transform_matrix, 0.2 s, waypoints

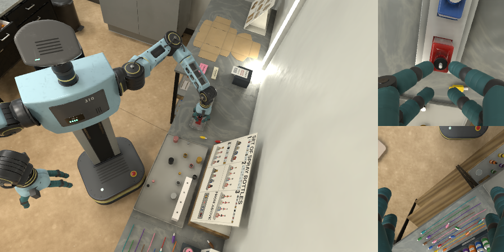R 358 -202 399, 0 0 -100, 0 100 0, 112, tips 19 -66 131, 19 66 131, -19 66 131, -19 -66 131. L 220 557 100, 0 0 -100, 63 77 0, 16, tips 19 16 131, 19 -16 131, -19 -16 131, -19 16 131. Base. Camera 711 15 1198, -37 35 -86, 51 85 13
right matrix: -1.000 -0.002 -0.002 0.358 -0.002 1.000 0.000 -0.202 0.002 0.000 -1.000 0.399; gripper: 0.112; thumb: 0.019 -0.066 0.131; index: 0.019 0.066 0.131; middle: -0.019 0.066 0.131; ring: -0.019 -0.066 0.131
left matrix: -0.775 0.632 0.001 0.220 0.632 0.775 -0.004 0.557 -0.003 -0.003 -1.000 0.100; gripper: 0.016; thumb: 0.019 0.016 0.131; index: 0.019 -0.016 0.131; middle: -0.019 -0.016 0.131; ring: -0.019 0.016 0.131
base: 0.000 0.000 0.000

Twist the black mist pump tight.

right matrix: -1.000 -0.002 -0.001 0.357 -0.002 1.000 0.001 -0.202 0.001 0.001 -1.000 0.399
left matrix: -0.996 0.086 -0.001 0.224 0.086 0.996 0.004 0.567 0.001 0.004 -1.000 0.100; index: 0.019 -0.017 0.131
